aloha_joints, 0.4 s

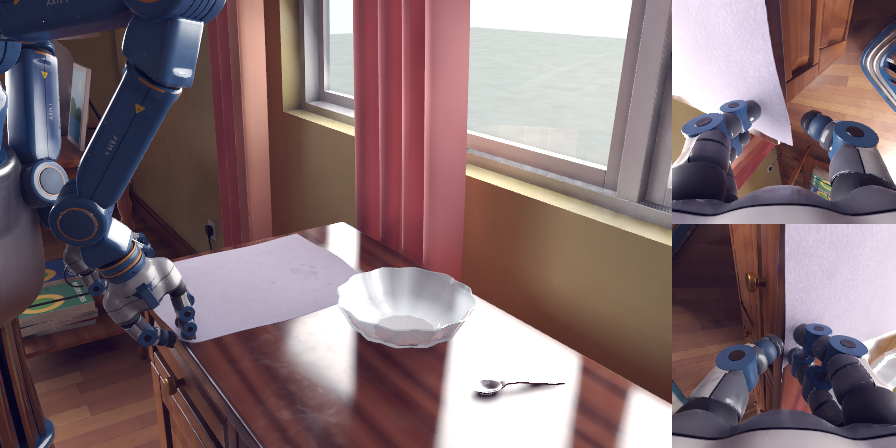R joints 95 53 -6 140 -34 -57 -26, 75 -437 17, 29 -33 -90, 65 -62 43, 5, tips 0 -12 117, 15 18 118, -15 14 122. L joints -52 92 14 108 -137 49 142, 244 -259 6, 39 -35 -85, -58 62 -53, 44, tips 0 28 116, 15 -30 117, -15 -47 117. Torso joints 247. Camera -658 -856 483, 91 22 -35, 23 -97 0
[-0.913, 1.601, 0.244, 1.884, -2.388, 0.854, 2.472, 0.38, 0.000, 0.028, 0.116, 0.015, -0.030, 0.117, -0.015, -0.047, 0.117, 1.666, 0.922, -0.105, 2.438, -0.598, -0.987, -0.447, 0.05, 0.000, -0.012, 0.117, 0.015, 0.018, 0.118, -0.015, 0.014, 0.122, 0.247]

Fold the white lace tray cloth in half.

[-0.916, 1.592, 0.246, 1.884, -2.376, 0.848, 2.463, 0.29, 0.000, 0.019, 0.116, 0.015, -0.023, 0.117, -0.015, -0.048, 0.117, 1.616, 0.868, -0.097, 2.433, -0.519, -0.843, -0.434, 0.00, 0.000, -0.008, 0.117, 0.015, 0.008, 0.120, -0.015, 0.011, 0.120, 0.247]
